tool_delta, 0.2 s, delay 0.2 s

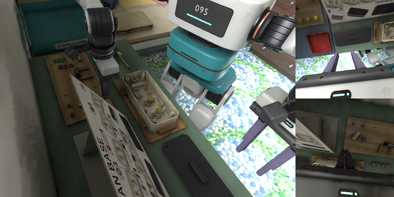R -98 495 456, -1 100 0, -47 0 88, 5. L 273 394 194, 0 100 0, -47 0 88, 50. Base. Camera 583, 7 74 67, 100 -9 0

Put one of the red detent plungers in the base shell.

R425453499500499500495 L500500500
